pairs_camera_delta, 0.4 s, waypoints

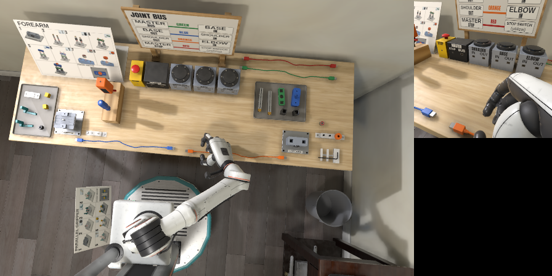R -26 61 1361, -53 11 84, 3 -99 14, 16, tips 25 40 155, 24 94 157, 9 61 105, -14 57 94, -31 56 85. Base. Camera 2205, 0 -14 -99

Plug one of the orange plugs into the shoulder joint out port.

position x=-51 y=-1 z=+39 rotation rx=-0.1 ry=+0.5 rz=+0.4 thumb thumb_x=+0 thumb_y=+0 thumb_z=+0 index index_x=+0 index_y=+0 index_z=+0 middle middle_x=+0 middle_y=+0 middle_z=+0 ring ring_x=+0 ring_y=+0 ring_z=+0 little little_x=+1 little_y=+0 little_z=+0
